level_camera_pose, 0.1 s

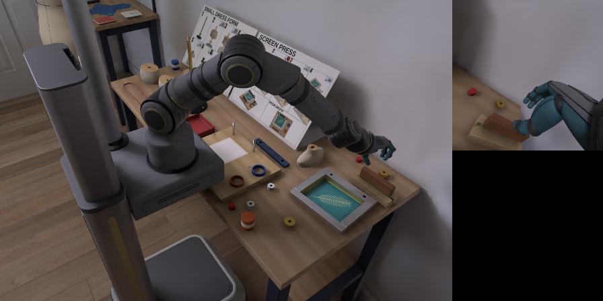R 427 637 722, 26 95 15, 91 -30 29, 35, tips 13 16 104, 18 64 105, 4 63 105. Base. Camera 762, 0 64 77, 100 0 0
R607659430526595515591470529035t500500500i500500500m500500500 B500500500

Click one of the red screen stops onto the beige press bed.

R610668448514599507594485530036m500499500
